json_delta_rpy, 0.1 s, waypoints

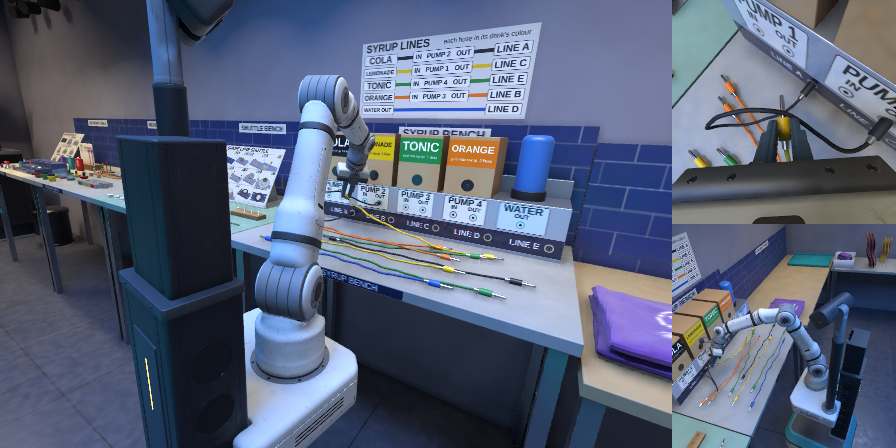R 597 310 134, 24 45 -86, 80 -60 -9, 14. Base. Camera -331 -458 348, 72 64 -27, 67 -74 4

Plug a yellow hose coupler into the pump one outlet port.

{"arm": {"position": {"x": 7.9, "y": 25.2, "z": -3.5}, "rotation": {"roll": -0.9, "pitch": -1.2, "yaw": -12.9}, "grip": 0.00}, "base": {"forward": 0.2, "left": 0.0, "turn_left": 0.0}}
